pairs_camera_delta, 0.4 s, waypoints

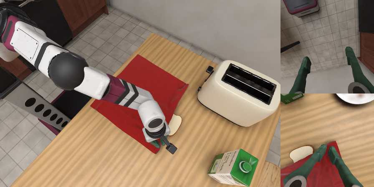R 78 193 632, 21 61 76, -93 37 -4, 7. L -432 -652 1054, 1 45 89, -82 -51 27, 100. Camera 730, -1 -45 -89

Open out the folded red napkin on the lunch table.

R: position x=+26 y=-84 z=+25 rotation rx=+15.2 ry=+10.0 rz=+20.7 grip=+33 | L: position x=+0 y=+0 z=+0 rotation rx=-0.1 ry=+0.0 rz=+0.0
